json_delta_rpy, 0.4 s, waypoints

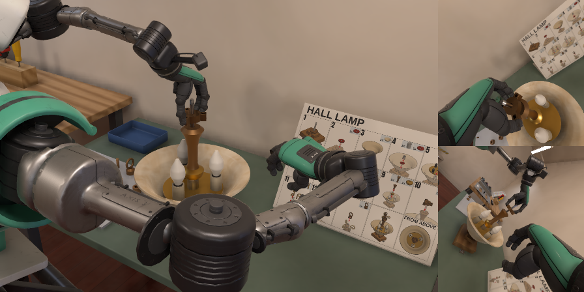R 491 -340 992, 34 47 -81, 0 86 50, 28, tips 15 25 124, 24 68 125, 6 69 125, -10 40 66, -21 39 60. L 487 -71 1044, 1 1 -100, -98 -20 -1, 46, tips 16 -15 124, 24 -75 126, 6 -76 125, -10 -42 56, -22 -42 51. Base. Camera -200 -813 1504, 64 61 -47, 69 -72 1

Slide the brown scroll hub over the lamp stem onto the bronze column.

{"right": {"position": {"x": -0.1, "y": 0.0, "z": 1.2}, "rotation": {"roll": -0.2, "pitch": 0.1, "yaw": 0.7}, "grip": 0.30, "thumb": {"thumb_x": 0.1, "thumb_y": -0.2, "thumb_z": 0.0}, "index": {"index_x": 0.0, "index_y": -0.4, "index_z": 0.0}, "middle": {"middle_x": 0.1, "middle_y": 0.3, "middle_z": 0.0}, "ring": {"ring_x": 0.0, "ring_y": 0.0, "ring_z": -0.1}, "little": {"little_x": 0.2, "little_y": -0.1, "little_z": 0.0}}, "left": {"position": {"x": -0.8, "y": 1.0, "z": -15.8}, "rotation": {"roll": -0.1, "pitch": -0.1, "yaw": 0.5}, "grip": 0.32, "thumb": {"thumb_x": 1.0, "thumb_y": -17.6, "thumb_z": -3.0}, "index": {"index_x": -1.3, "index_y": 9.0, "index_z": -1.4}, "middle": {"middle_x": 0.1, "middle_y": 9.4, "middle_z": -2.0}, "ring": {"ring_x": 0.5, "ring_y": 1.2, "ring_z": 0.8}, "little": {"little_x": 0.7, "little_y": 0.8, "little_z": 0.8}}}
